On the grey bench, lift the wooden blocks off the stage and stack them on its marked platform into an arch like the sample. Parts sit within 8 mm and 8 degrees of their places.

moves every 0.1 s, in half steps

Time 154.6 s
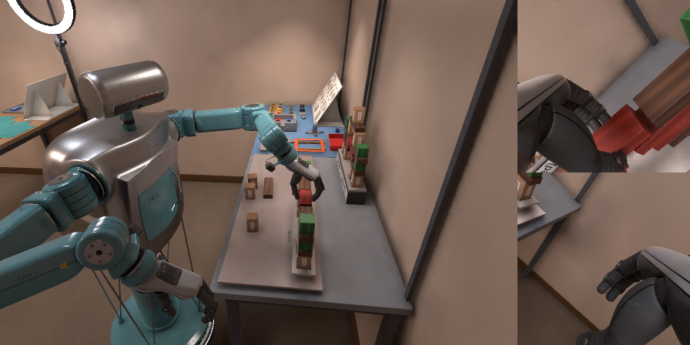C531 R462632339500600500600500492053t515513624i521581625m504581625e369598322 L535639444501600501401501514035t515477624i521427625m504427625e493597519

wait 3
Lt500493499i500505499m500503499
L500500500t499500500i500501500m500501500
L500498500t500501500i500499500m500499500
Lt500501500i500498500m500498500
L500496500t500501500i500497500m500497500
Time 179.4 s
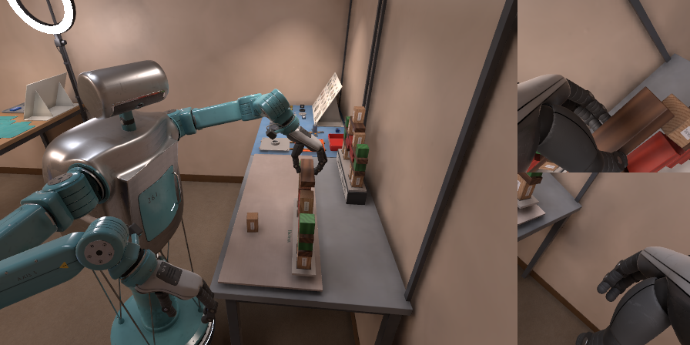C531 R462632339500600500600500492053t515513624i521581625m504581625e369598322 L535613444499600501401499512035t515477624i521428625m505427625e492587514

hold
hold
L500504500
L500508500
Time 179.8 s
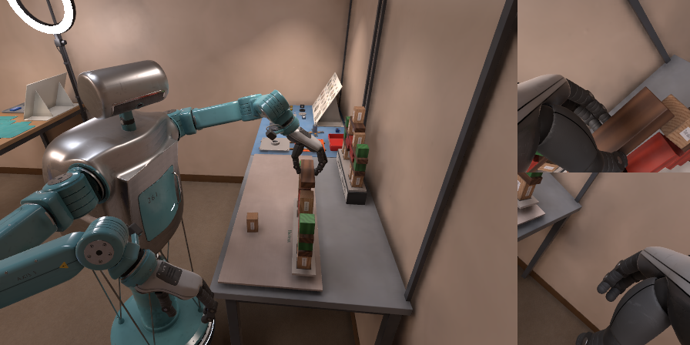C531 R462632339500600500600500492053t515513624i521581625m504581625e369598322 L535614443500600500401500512035t515477624i521428625m505427625e492587515

L498514500
L498520500500500498500
L500522500
L500520500
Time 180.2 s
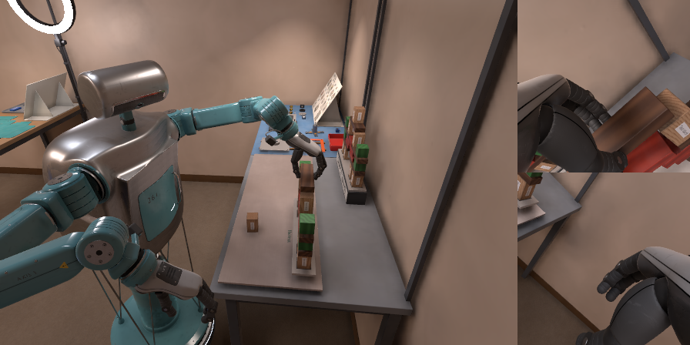C531 R462632339500600500600500492053t515513624i521581625m504581625e369598322 L535618443501600500401501512035t515477624i521428625m505427625e492589515

L500514500
L500508500
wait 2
Lt501493499i500505499m500503499
Lt500501500i500500501m500501500
L500500500i500499500m500499500
L500498500t500501500i500498500m500498500
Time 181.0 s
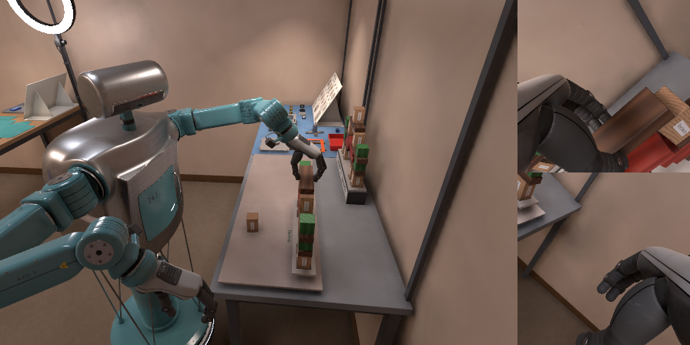C531 R462632339500600500600500492053t515513624i521581625m504581625e369598322 L535619443501600500401501512038t515479624i521427626m505427625e493590515

L500496500t500501500i500498499m500497500
L500492500t500502500i500497500m500497500e498486502
L498478502t500508500i500493500m500494500e498480498
L493464503i500494500
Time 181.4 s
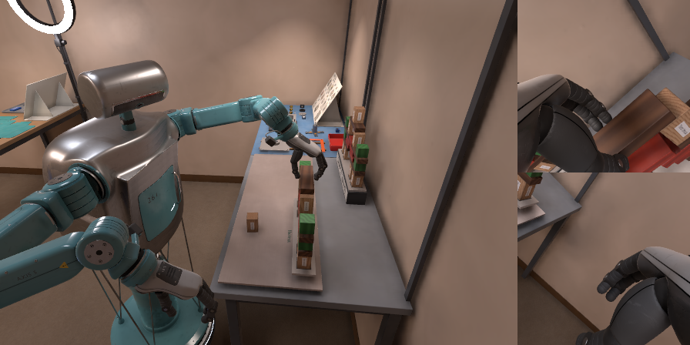C531 R462632339500600500600500492053t515513624i521581625m504581625e369598322 L534617443501600500401501512044t515482624i521423625m505422625e492588516

L475456506500498500500
L451456515500496500500
L419486524500494502500
L400524529500494502500e494494540
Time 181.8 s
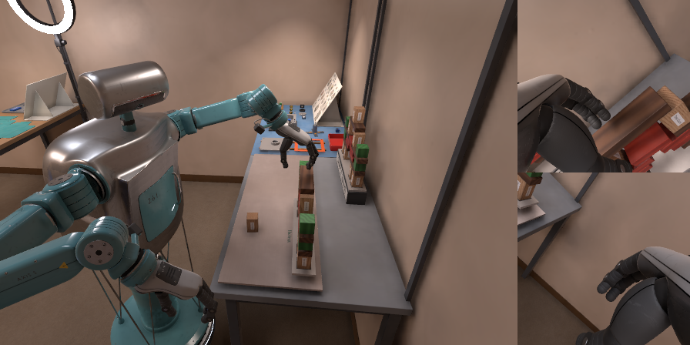C531 R462631339500600500600500492053t515513624i521581625m504581625e369599322 L527610446501600500401501510053t515487624i522419625m505419625e491585518

L394560531500494500500e491490543
L398580531502494500500e492492537
L407596528502494502500e497504522
L415606526499494504500e500512512
